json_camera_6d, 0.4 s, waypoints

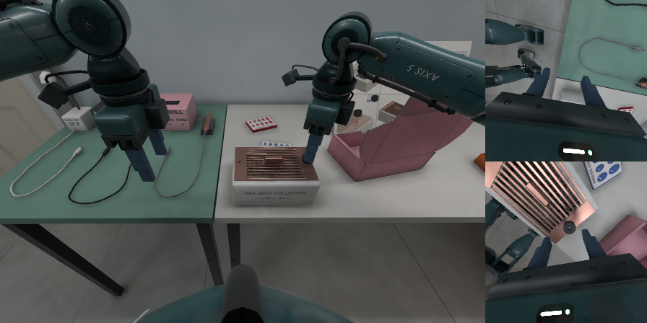R 157 -30 433, 0 74 67, 49 -59 65, 59. L -161 -1 357, 0 74 67, -1 -67 74, 60. Base. Head 0 42. Camera 399, 0 -74 -67
{"right": {"position": [0.157, -0.030, 0.433], "rotation": [-0.874, -0.323, 0.362, 0.485, -0.588, 0.647], "gripper": 0.059}, "left": {"position": [-0.161, -0.001, 0.357], "rotation": [-1.000, 0.005, -0.006, -0.008, -0.671, 0.742], "gripper": 0.060}, "base": [0.000, 0.000, 0.000], "head": [0.000, 0.734]}

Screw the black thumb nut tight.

{"right": {"position": [0.164, -0.019, 0.388], "rotation": [-0.875, -0.320, 0.364, 0.485, -0.584, 0.651], "gripper": 0.110}, "left": {"position": [-0.161, -0.002, 0.356], "rotation": [-1.000, 0.005, -0.005, -0.008, -0.670, 0.742], "gripper": 0.060}, "base": [0.000, 0.000, 0.000], "head": [0.001, 0.734]}
